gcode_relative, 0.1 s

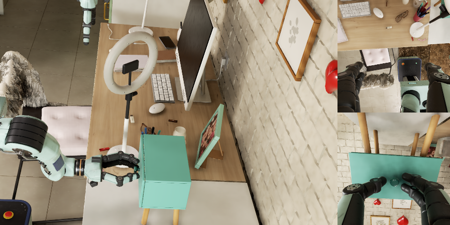R 728 -199 923, 100 0 0, 0 100 0, 37, tips 0 -30 176, 15 30 178, -15 30 178. L 522 301 1223, 0 0 -100, 0 -100 0, 152, tips 0 92 177, 15 -91 178, -15 -91 178. Camera 622 -1432 2082, 13 80 -58, 99 -7 13

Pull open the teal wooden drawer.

T1 G91 G1 X0.0 Y0.0 Z0.0 A0.0 B0.0 C0.0 S29.4
T1 M100 (thumb) 0.0 1.6 0.0
T1 M100 (index) 0.0 -1.2 0.0
T1 M100 (middle) 0.0 -1.2 0.0
